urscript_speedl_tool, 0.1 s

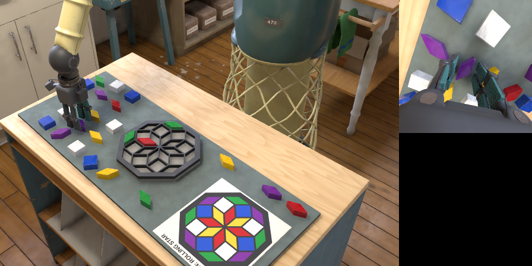R -400 943 1142, 1 100 0, 49 -1 87, 42. Base. Camera 987, -1 66 75, 100 1 0

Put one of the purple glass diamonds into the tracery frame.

speedl(in_tool([0.000, 0.000, 0.000, 0.00, 0.00, 0.00]), a=5)
rq_move(210)
set_base([0.000, 0.000, 0.00])
